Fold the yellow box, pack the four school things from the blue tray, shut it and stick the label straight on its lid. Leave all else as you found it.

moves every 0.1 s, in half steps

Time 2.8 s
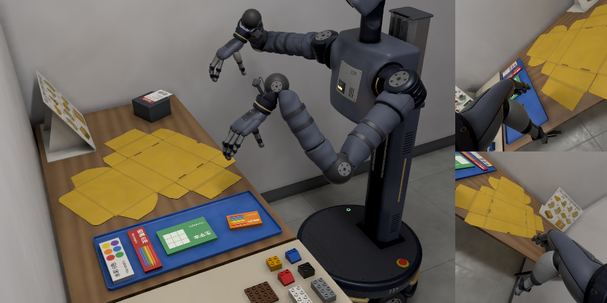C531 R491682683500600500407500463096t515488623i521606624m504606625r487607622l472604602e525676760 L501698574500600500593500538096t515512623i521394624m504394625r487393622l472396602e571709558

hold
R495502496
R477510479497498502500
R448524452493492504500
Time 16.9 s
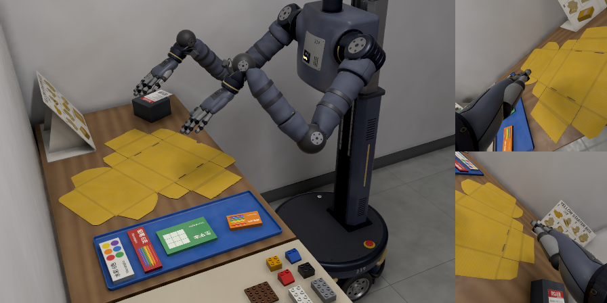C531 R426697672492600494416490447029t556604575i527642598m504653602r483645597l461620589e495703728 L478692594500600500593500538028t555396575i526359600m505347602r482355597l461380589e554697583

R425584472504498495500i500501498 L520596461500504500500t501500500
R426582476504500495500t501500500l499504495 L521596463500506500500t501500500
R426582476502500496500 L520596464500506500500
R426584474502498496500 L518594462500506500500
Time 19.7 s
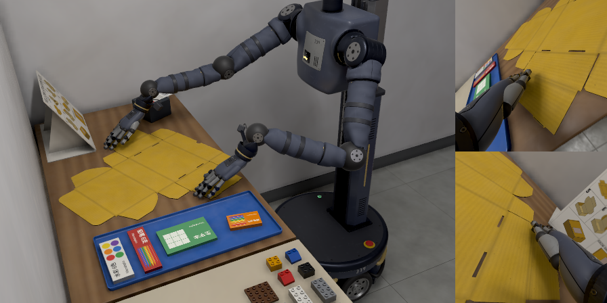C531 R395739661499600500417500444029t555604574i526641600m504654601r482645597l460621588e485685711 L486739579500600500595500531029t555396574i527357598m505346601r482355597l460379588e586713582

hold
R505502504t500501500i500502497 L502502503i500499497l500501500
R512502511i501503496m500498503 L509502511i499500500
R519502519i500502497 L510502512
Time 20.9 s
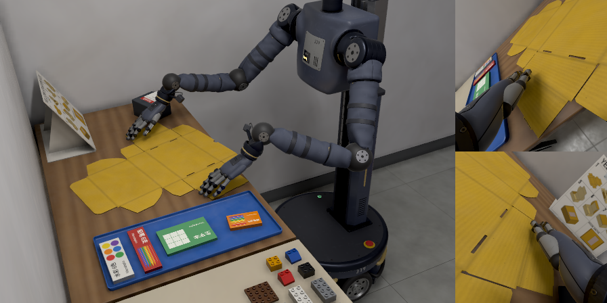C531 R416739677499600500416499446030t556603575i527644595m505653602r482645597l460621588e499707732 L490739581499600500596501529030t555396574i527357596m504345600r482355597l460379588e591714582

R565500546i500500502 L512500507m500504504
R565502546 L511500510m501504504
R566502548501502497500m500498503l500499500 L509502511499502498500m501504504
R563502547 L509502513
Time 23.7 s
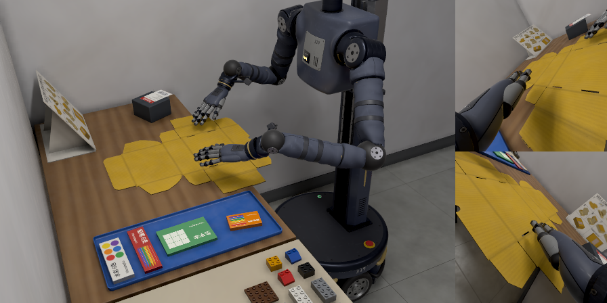C531 R478735690494599490434488426030t556604574i527644597m504654602r482645597l460621588e542719770 L485724587468592522588537472030t555396574i527357596m504346602r482355597l460379588e598707573

R571516466492476505500 L459480488512546533500e452502507
R571516466493478507500 L459482488512546533500e434508519
R571516466494478506500 L457484489510546534500
R569514467493476504500 L459482491510546534500
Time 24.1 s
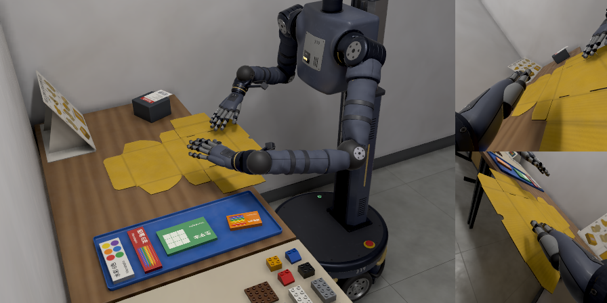C531 R493738683491598484448481417030t556604574i527644597m504654602r482645597l460621588e552719773 L475719585458580542562560449030t555396574i527357596m504346602r482355597l460379588e584707575

R568514469492476505500 L460482493511546531500
R561514473492480505500 L462486493508540528500
R553512475493482504500 L468488494506534525500l500498497
R545510478495484503500 L475490495505528518500
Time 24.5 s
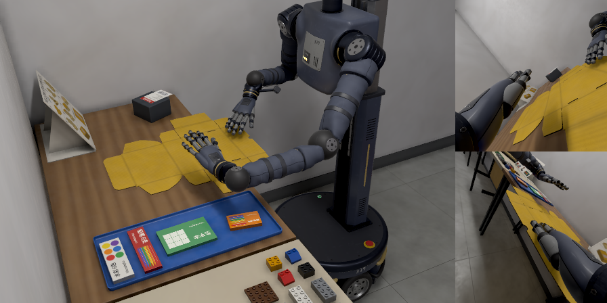C531 R506741677490597477462475411030t556604574i527644597m504654602r482645597l460621588e558717776 L468715584457568560531573440030t555396574i527357596m504346602r482355597l460379588e563699577

R526506488 L486494497504516510500
R508502497 L494500499
hold
hold
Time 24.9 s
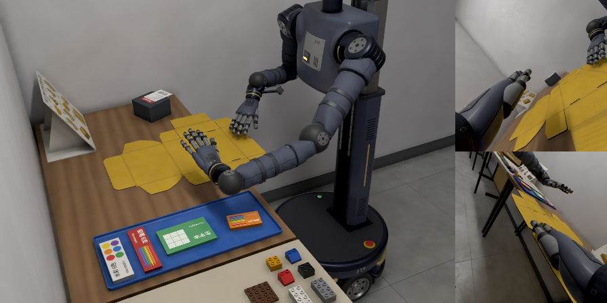C531 R508741676491597476464474410030t556604574i527644597m504654602r482645597l460621588e559717776 L466715584458566562527575439030t555396574i527357596m504346602r482355597l461380588e556693578

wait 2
Lt505502501i499502503m500502502
Lt520521513i495511512m499527519r500511510l500501500
Lt521550532i492519518m499574521r502551524l502523514
Lt497578545i490528520m501601486r506592503l512563510
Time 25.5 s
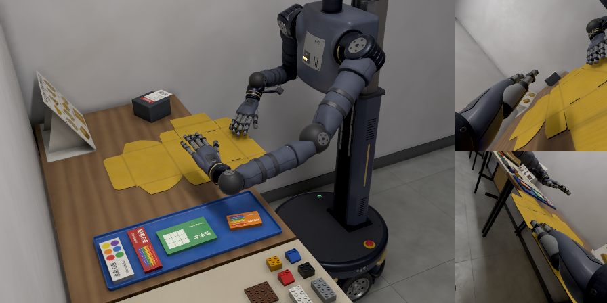C531 R508741676491597476464474410030t556604574i527644597m504654602r482645597l460621588e559717776 L466715584458566562527574439028t573414586i522366607m503375621r483370610l461384593e556693578

Lt453592539i493527516m503580456r507590463l517578480
Lt442572521i496520510m503539455r505555447l514557460
Lt460540505l509521461
Lt484518497m500502493
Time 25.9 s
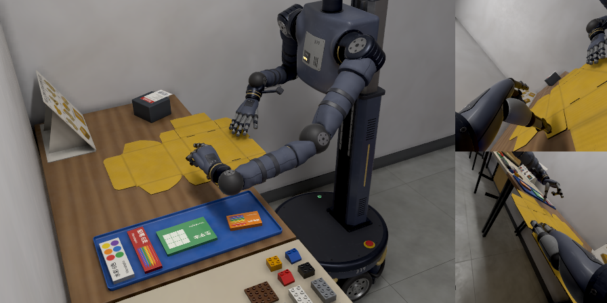C531 R508741676491597476464474410030t556604574i527644597m504654602r482645597l460621588e559717776 L467715584458566562527574439066t524505625i515393623m506456579r490460570l478462566e556693578

Lt491507498m500500496r500500498
Lr500500498l501500498
hold
Lr500500499
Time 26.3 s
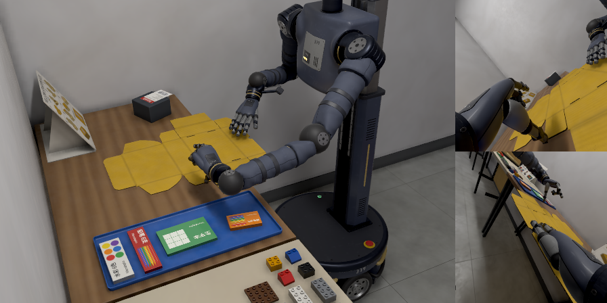C531 R508741676491597476464474410030t556604574i527644597m504654602r482645597l460621588e559717776 L466715584458566562527574439072t515512623i515394624m506456575r490460566l479461560e556693578

R500502500 Lt500495502i500512502
R500510500 L500502500t500486502i500518502
R502518499e512500497 Lt500489501i500516501
R500518500 L499502503t500489500i500512500
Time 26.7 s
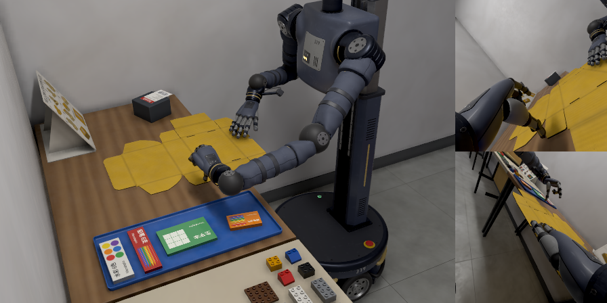C531 R508744676491597476464474410030t556604574i527644597m504654602r482645597l460621588e560717776 L466715584458566562527574439053t515502625i515412625m506456575r490460566l479461560e556693578

R500514500 L499504503i500510500
R500512500 Li500505500
R502514499 L501504502t500497498i500505500
R503514501m500499501 L501504502t500491500
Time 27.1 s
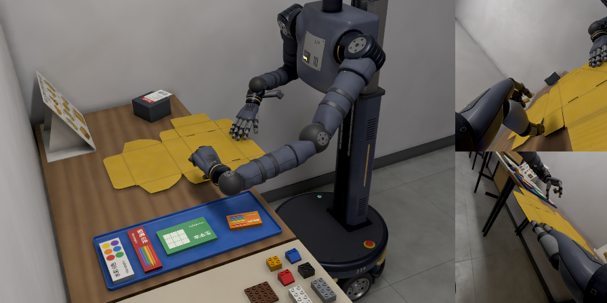C531 R508747676490597476464474410030t556604574i527644597m504655601r482645597l460621588e561717776 L467716584458566562527574439042t515495624i515419625m506456575r490460566l479461560e555693578

R503514501 L500504500500502500500t500498500i500503500m500500499
R500514500m500498502 L498504501t500487500i501514498m500500498r500499498l500499498
R500512500r500499501 L498506501t500497500i499500500m500500499r500499500l500500499
R500506500m501498503 L499518503t500497500i500497500
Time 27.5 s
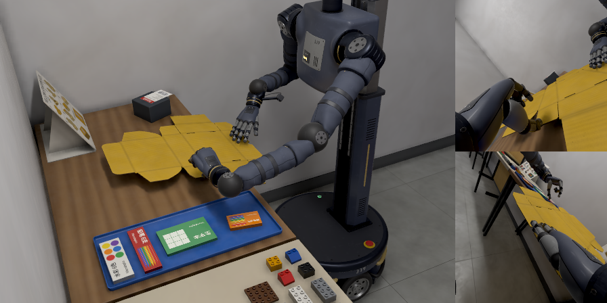C531 R508749676490597476464474410030t556604574i527644597m504654601r482645597l460621588e562717776 L466718584459566562527574439030t515486625i515426625m506456573r490459565l478461559e554693579

L498526504t499499500i499493501m500500501r500500501
L498530504t500499500i500497500
Rm501499501r500499501 L499526506
Rm501498502 L496522512
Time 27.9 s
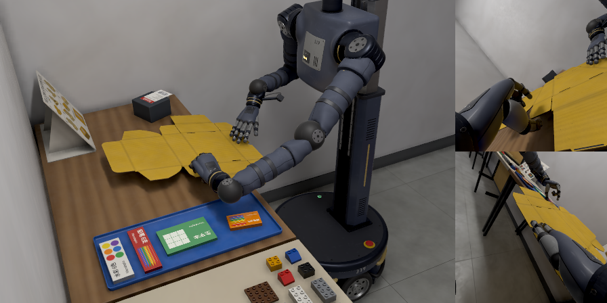C531 R508749676490597476464474410030t556604574i527644597m504654602r482645597l460621588e562717776 L466724586458566563527575439032t515486625i515421625m506456574r490459566l478461559e552692580

L493516519
Rm500498501 L491508523
L490504525
Rm500499501 L489502528
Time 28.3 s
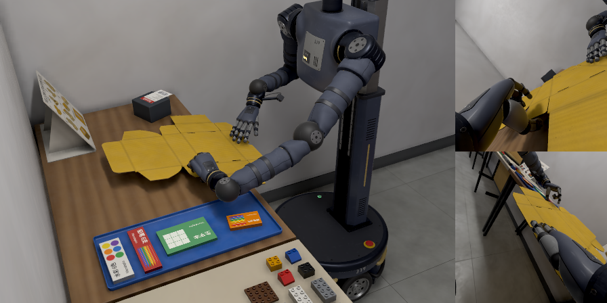C531 R508749676490597476464474410029t556604574i527644597m505653602r482645597l460621588e562717776 L464726591459566562527574439032t515486625i515421625m506456574r490459566l478461559e552694582

Rm500497503 L492502524
L494500513
Rm500498502
Rm500498503
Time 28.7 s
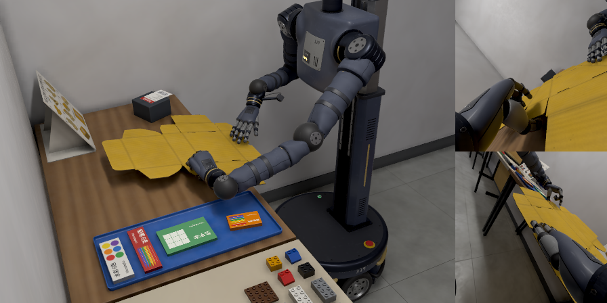C531 R508749676490597476464474410029t556604574i527644597m505652603r482644598l460621588e562717776 L463726593459566562527574439032t515486625i515421625m506456574r490459566l478461559e552695584

hold
R500496500m500499502
R497482499m499500500r500501500
R494470499m499501499
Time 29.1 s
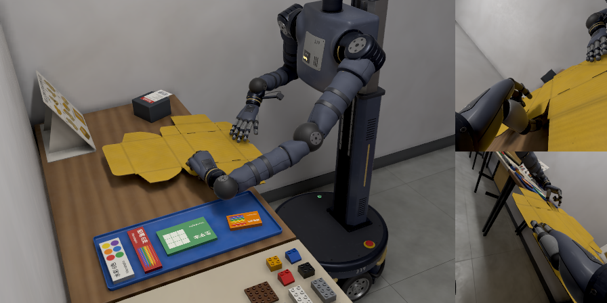C531 R508746676490597476464474410029t556604574i527644597m504652604r482645597l460621588e561717776 L463726593459566562527574439032t515486625i515421625m506456574r490459566l478461559e552695584

R493464497
R483466496m500501498r500500499l500499500
R457476492497496502500r500499500
R428488487494494502500r500500499l500502497
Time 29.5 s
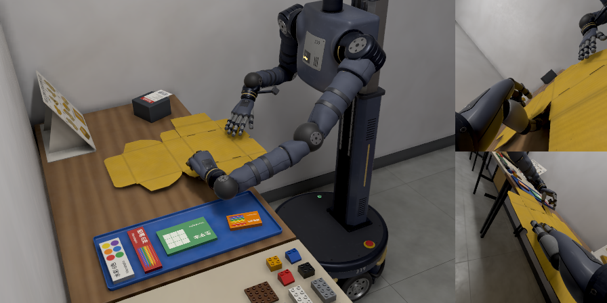C531 R501740674490596474466472410029t556604574i527644597m504653602r482645597l461618591e555718775 L463726593458566562527575439032t515486625i515421625m506456574r490459566l478461559e552695584

R407500484492492503500e418502483
R400508481492492503500 Lt500499499
R405512482492492503500
R423516487492494503500r500500501
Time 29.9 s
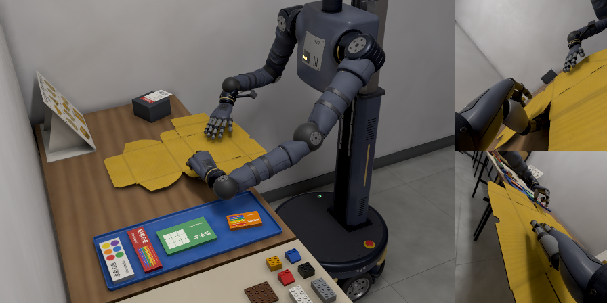C531 R481742669491594469472467410029t556604574i527644597m504653602r482645597l461620589e537717771 L463726593459566562527574439032t515485624i515421625m506456574r490459566l478461559e552695584

R455524493
R483530499 Lt499500500
R497528499
R502522499m500501500
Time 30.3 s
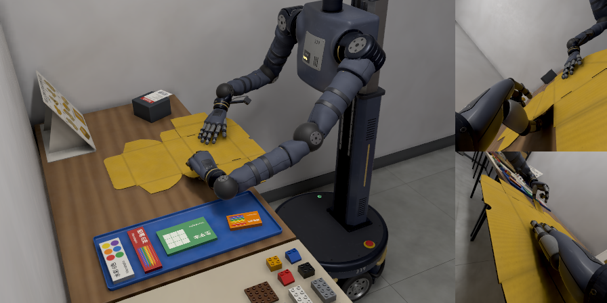C531 R477748669490594467473465410030t556604574i527644596m505654600r482646597l461621588e534717770 L463726593459566562527574439032t515486624i515421625m506456574r490459566l478461559e552695584

R503514501r500499501 Lt500499501
R503510501m500499502l499502496
Ri500499501r500499501
Ri500498502m500497504l499502496
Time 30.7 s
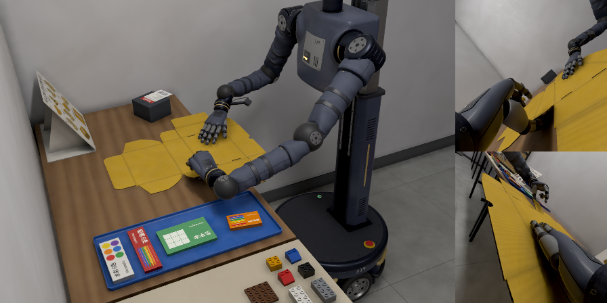C531 R477748669489593466473464411031t556604574i527645595m504656599r482646596l460622587e534717770 L463726593459566562527574439033t515486625i515421625m506456574r490459566l478461559e552695584

Rr500498501 L499498498497500499500t500499500i500505500
Rm500496504l499502496 L498492494495504496500t501500500
Ri500497503m500496504r501498502l500502496 L497488492492506491500i500505500
Rr501498502l500502495 L496486500486506485500i500505500
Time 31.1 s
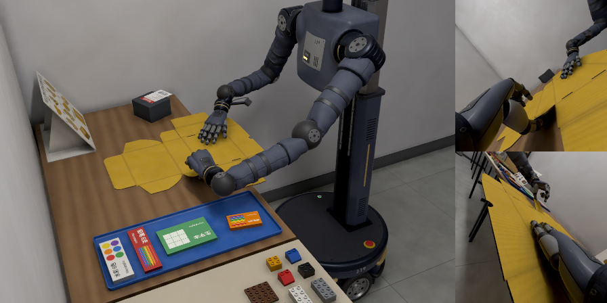C531 R477748669489593466473464411031t556604574i527644595m504655600r482646596l460622586e534717770 L463724592464571560528570435031t515487625i515426625m506456574r490459566l478461559e550693583

Ri500497503l500499500 L494490506484504486500i500505500
Rm500496505l500500499 L496494505488502493500i500505500
Ri500497504m500495505r501498503 Li500505500
Ri500498503m500495506l500501500 L500500500i500505500
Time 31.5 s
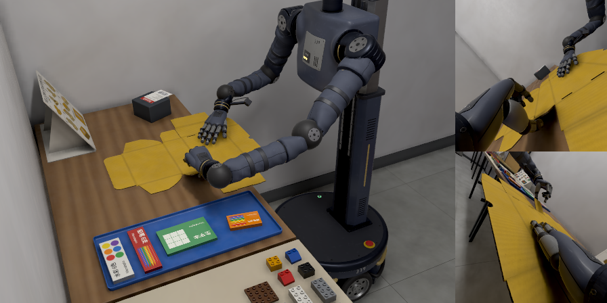C531 R477748668489593465473464411030t556604574i527644596m504655600r482645596l460623585e534717770 L462723593468576556530564430028t516487625i515431625m506456574r490459566l478461559e550692582

Ri500497504 Li500505500
Rm500495506 Li500505500
Li500505500
Li500505500
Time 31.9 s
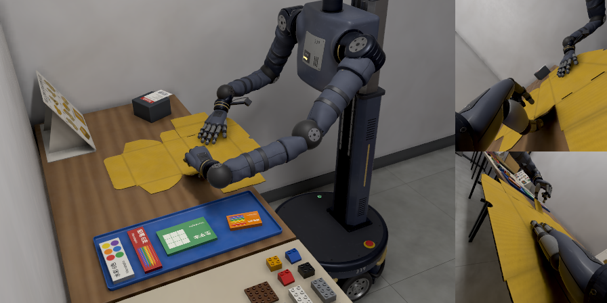C531 R477748668489593465473464411030t556604574i527644596m504654601r482645597l460623585e534717770 L462723593468576556530564430025t516487625i515437626m506456574r490459566l478461559e550692582

Ri500497504m500494506 Li500505500
Li500505500
Li501506500
Ri500496504m500494506r500498502 Li501506500
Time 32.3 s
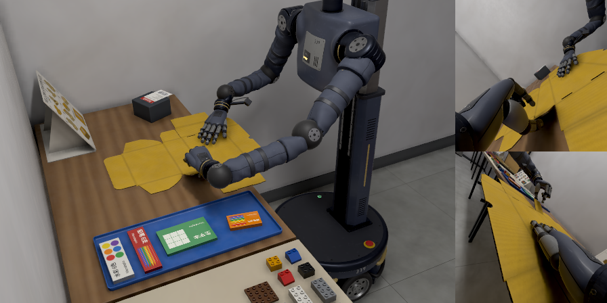C531 R477748668489593465473463411030t556604574i527644597m504654601r482645597l460623585e534717770 L462723593468576556530564430022t516487625i516443626m506456574r490459566l478461559e550692582

Rm500494507 Li501506500
Rr500498502 Lt499495499i500503499
Ri500497502r500498502 Lt500484498i502511495m500500498r500500499l500499499
Rr501498503 Lt502470493i505523487m500500497r500500497l501499498
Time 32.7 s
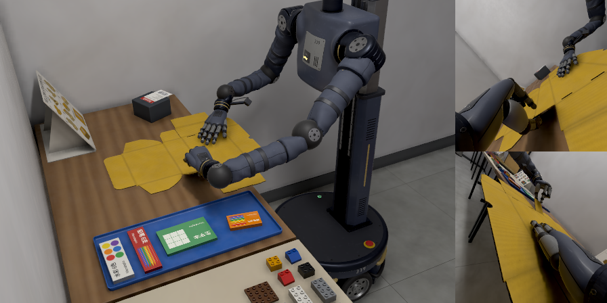C531 R477748668489593465473463411029t556604574i527643597m504654602r482644598l460623585e534717770 L462723593468576556530564430009t515480624i518454624m506456573r490459566l478461559e550692582

Ri500498502m501494506 Lt503460487i507531478m500500497l501499497
Li505522483m500500497r500500497
Rr500499502 Lt503468487i505524485m500500497r500500497l501500498
Ri500497504r500499501 Lt503468487m500500497l500500498
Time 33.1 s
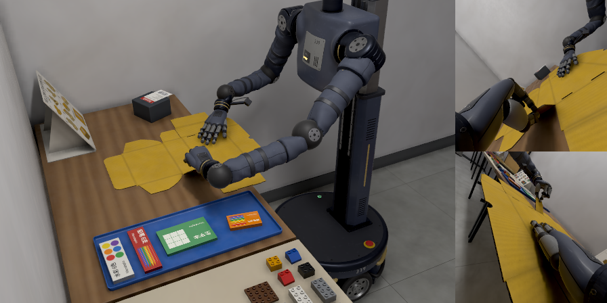C531 R477748668489593465473463411029t556604574i527643597m504653602r482645598l460623585e534717770 L462723593468576556531564430000t516472623i519460621m506456569r490459562l479460556e550692582

Ri500497503r500498502 Lt504467486i506526483m500500497r500500497l500500498
Ri500498503r501497503 Lt504465485i506526481m500500497l500500498
Rm500494507r500499501
Lt504464484m500500497r500499497l500499498
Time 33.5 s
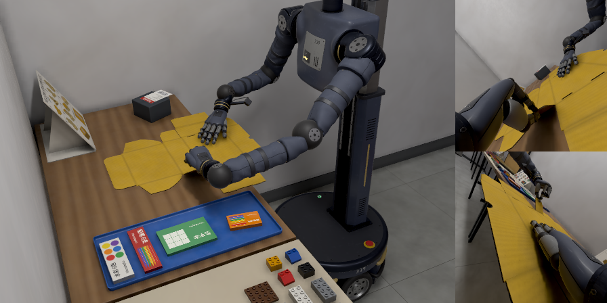C531 R477748668489593465473463411029t556604574i527643597m504654602r482645598l460623585e534717770 L462723593468576556531564430000t516473623i519462621m506456566r490460559l479460554e550692582

Ri500499502
L496492509496500500500
Ri500498502m500494506 L493478523488500500500m500499498r500499498l500499499
Ri500497503 L494472532478500500500
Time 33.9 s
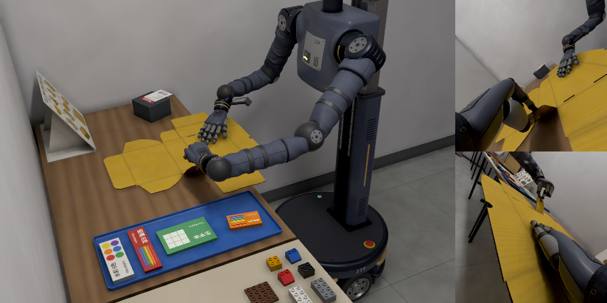C531 R477748668489593465473463411029t556604574i527643598m504653602r482645598l460623585e534717770 L462720596468581549531557424000t515472623i519461621m506455563r490458556l478459552e553694581

Ri500499501 L496478531469500501500e526512486
Rm501494506 L498484530465498501500
Ri500499500 L499486529464496499500
Ri500499500 L504488528466496503500
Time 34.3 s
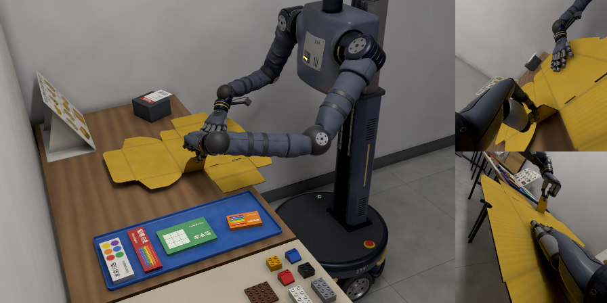C531 R477748668489593465473463411029t556604574i527643598m504653602r482645598l460623585e534717770 L461717601468591527533538414000t515472623i519461621m506455563r490458556l478458551e557695579

Ri500499500 L509492525470496512500
Ri500499499m500495506 L514496526471496518500
Ri499500498r500499500 L519498526472494520500
Ri499501497 L519498526474494522500
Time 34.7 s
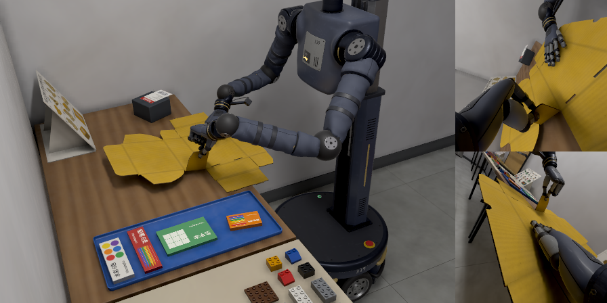C531 R477748668489593464473463411029t556604574i527643598m505653602r483644598l460623585e534717770 L464716605456589505534522408000t515472623i519460621m506455563r490458556l478458551e564699576

Ri499502496m499495505 L517500527474494522500
Ri499502495m499496504r500498502 L519502526474494522500
Ri499503494 L519502526472494523500
Ri500504493m497495506 L521506525475494523500
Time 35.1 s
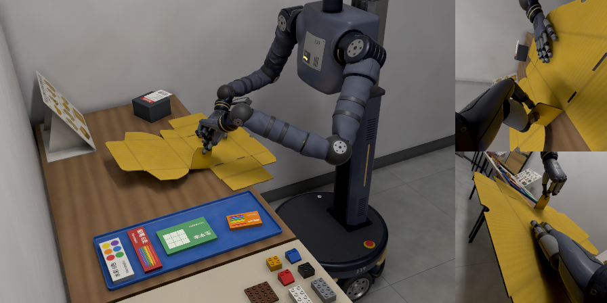C531 R477748668489593465474463411031t556604574i526645594m507654601r484645597l460623585e535717770 L467716610442580484536508407000t516472623i519460622m506455563r490458556l478458551e572703575

Ri501500500m497494506r499498502 L520508523477494527500t504466485i507528479r499499500l500500499
Rm496494506 L518514521478494528500
Ri500498504r498498502 L520516520481494529500
Ri500498503m496494506r498499502 L520518520482496531500
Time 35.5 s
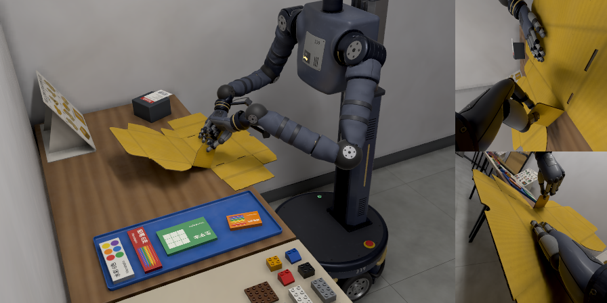C531 R477748668489593465474463411030t556604574i527645595m506654601r483644597l460623585e535717770 L471717613428562470540501408000t515472623i519460622m506455563r489457556l478458551e581709577

Rm496494506 L519520519481494529500
R497508502m496494507r498498503 L518524517485494521500
Rm495494507r499499501 L519530514496494505500
L515534509508494490500
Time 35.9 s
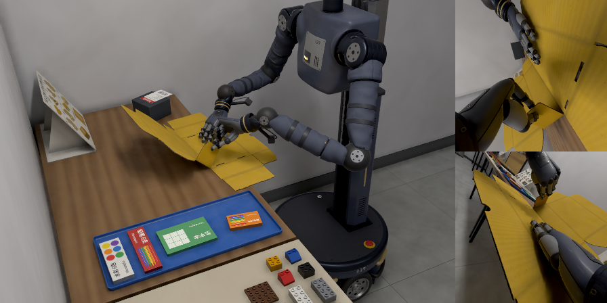C531 R477748669489593465474463411030t556604574i527644596m505654602r482645598l460623585e534717770 L474719617423551463544500410000t514470623i518459622m506455563r489457556l478458551e589715583

Rr499500501 L513540506515494479500
Ri500499501 L511544502518494472500t507469487i507531477
L508548497520496468500
Rr500498503 L503548493522498467500t508470487i507531477
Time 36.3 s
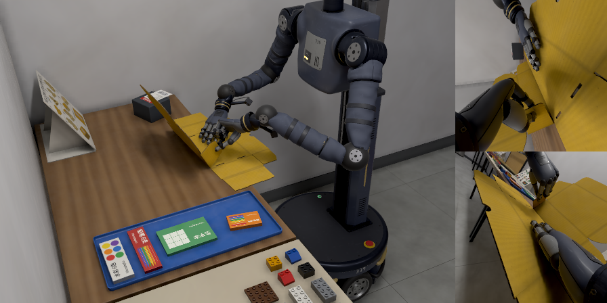C531 R478748669489593465474464411030t556604574i527644596m504654602r481645598l460623585e534717770 L478722619433567468547505412000t510468621i518456623m506455563r489457556l478458551e588716584

Ri500499502r501497504 L497546492522498464500
Rr501496504 L494544490524500463500
Rr501500500 L492544488524502463500
Ri500499501r501497503 L494538490518502469500
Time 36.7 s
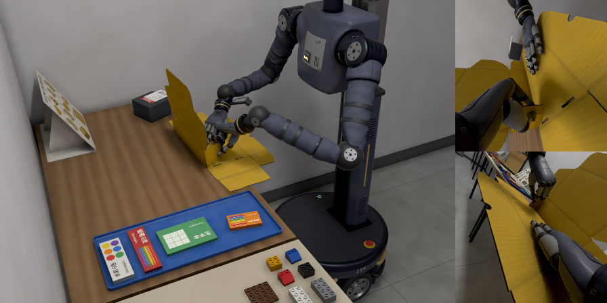C531 R477748669489593465473464411030t556604574i527644597m503654602r481645598l460623585e534717770 L479727620450584480550509414000t511467621i518455624m506454561r489457556l478458551e583713583

Ri499500500r502499500
Ri500500501
Rm499493506r502500499
Ri501500500r501499501
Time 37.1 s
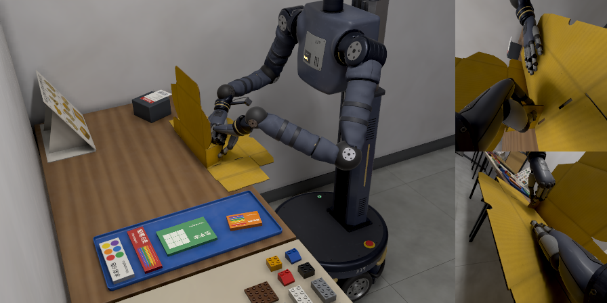C531 R477748669489593465473464411030t556604574i526644597m503654601r482645597l460623585e534718770 L479728620453586481550509414000t513467621i518455624m506454561r489457556l478458551e582713582

Ri501499501r501500500
Rm500492508 L494516494502500496500
Ri500498501m500494507
Ri501500500 L496518493e500504507
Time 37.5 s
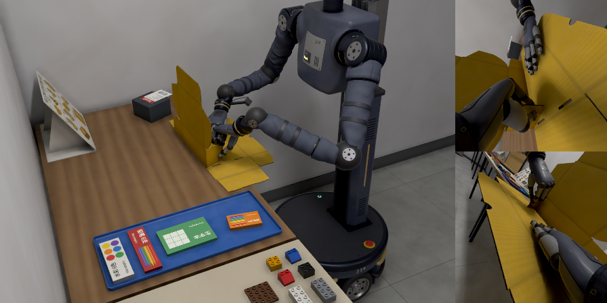C531 R477748669489593465473464411029t556604574i527643597m503653601r483645597l460623585e534717770 L479728620453586482550509414000t513467621i518455623m506454561r489457556l478458551e582713582

Ri500499501m501494507r500500501 L496526493
Ri501500499m501493507r499500501 L494530494
hold
Ri501500499 L496530493
Ri501500498m502493507
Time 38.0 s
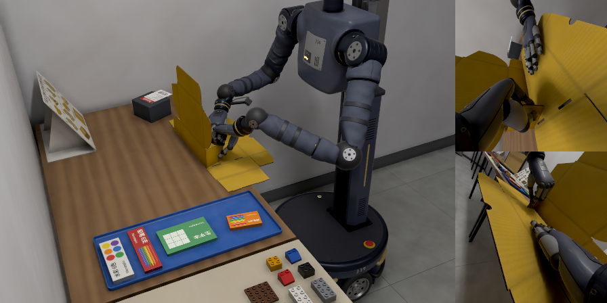C531 R477748669489593465473464411029t556604574i527643598m503653602r482645597l460623585e534717770 L479729620452586482550509414000t513467621i518455623m506454561r489457556l478458551e582713583

Ri501500498m502493508
R498510501i501501497
R498506501i500502496
R498504501i500503495
R497504499i500503493m502493507
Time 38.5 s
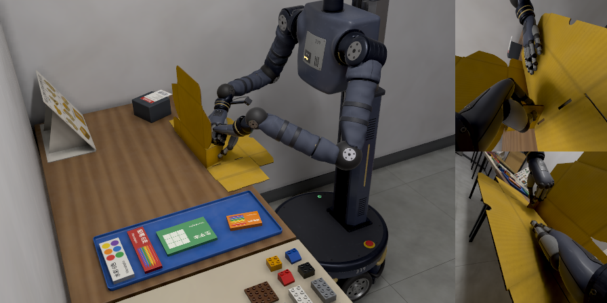C531 R477747669489593466473464411029t556604574i527644597m504653603r482645598l460623585e534717770 L479729620452586482550509414000t513467621i518455623m506454561r489457556l478458551e582713583

R497498499i500503495
R500492500i500501498
R503468501i500498503m501495505
R507428503m501497503e489492505
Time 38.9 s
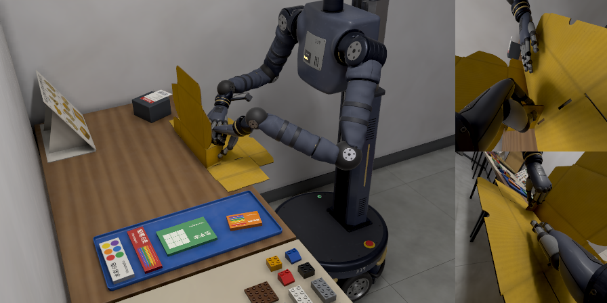C531 R478742669490594467473465410027t556604574i527645595m505647609r482645598l460623585e533717770 L479729620452586482550509414000t513467621i518455623m506454561r489457556l478458551e582713583

R511396502m500503496e479490504
R514386496m499506494e466490495
R513392475500504500500m499506494e459502469
R508408445498516501500
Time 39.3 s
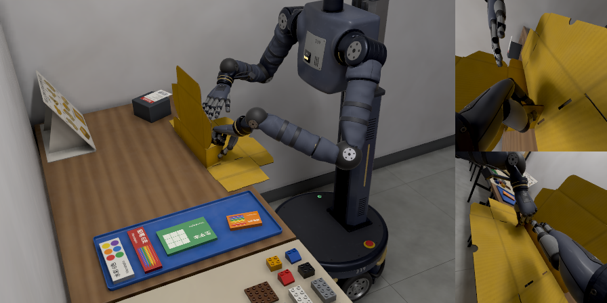C531 R482718666488594467470465411029t556604574i527644596m505653603r482645598l460623585e527716768 L479729620452586482550509414000t513467621i518455623m506454561r489457556l478458551e582713583

R504422417497526499500
R501428402496528500500
R486444412497524502500
R462472441498512501500
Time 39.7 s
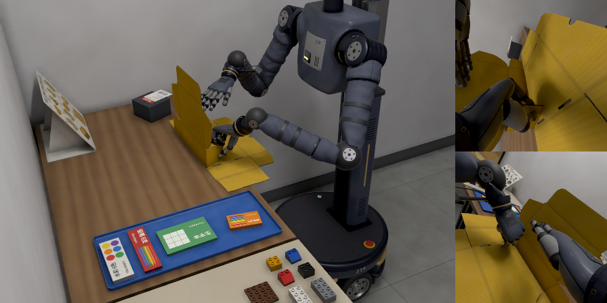C531 R481703648481593468455463419029t556604574i527644596m504653602r482645598l460623585e519721742 L479729620452586482550510414000t513467621i518455623m506454561r489457556l478458551e582713583

R444496465
R435504473
R432504472r500501499
R431504470
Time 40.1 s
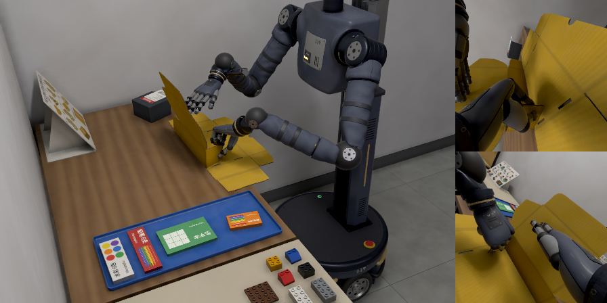C531 R468703642481593468455463419029t556604574i527644596m504653602r484644599l460623585e512717735 L479729620452586482550509414000t513467621i518455623m506454561r489457556l478458551e582713583

R460504485r498501498
R520504516r497499500e520512513
R567506542r497500500
R587510554r497500500
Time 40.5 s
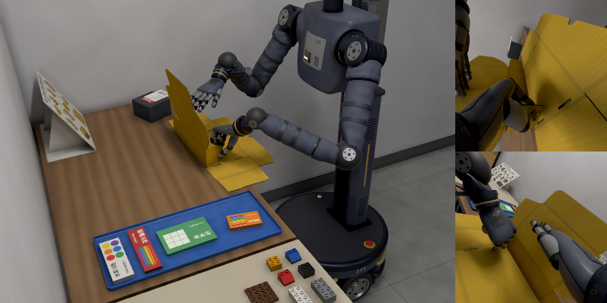C531 R475704647481592467455462419029t556604574i527644596m504653602r482645597l460623585e515719738 L479729620452586482550509414000t513467621i518455623m506454561r489457556l478458551e582713583

R572528556501498497500r499500500
R539556558503488498500r501499500
R509578558505482497500
R491588556502480496500r501500500
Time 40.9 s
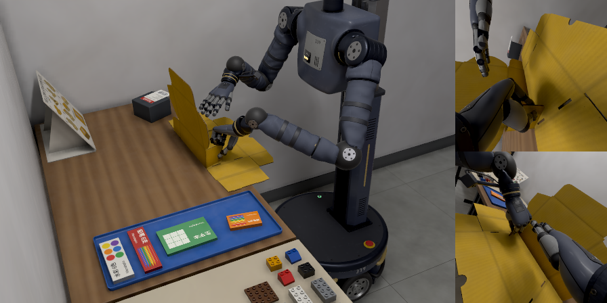C531 R482716660485593467462464415029t556604574i527644596m504653602r482644597l460623585e525720756 L479729620452586482550509414000t513467621i518455623m506454561r489457556l478458551e582713583

R482592554502480496500
R480594553503480498500e519470574
R480576543503486498500
R488540522502494499500
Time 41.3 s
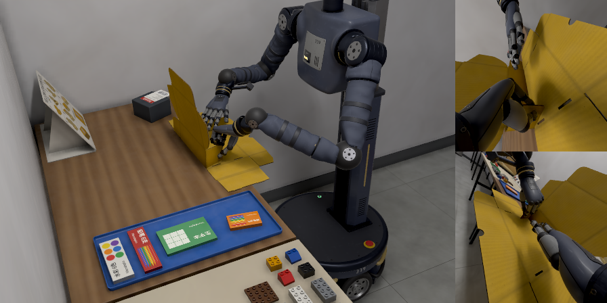C531 R479733670490594467473465410029t556604574i527644596m504653602r482645597l460623585e530714773 L479729620452586482550509414000t513467621i518455623m506454561r489457556l478458551e582713583

hold
hold
hold
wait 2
R494504494
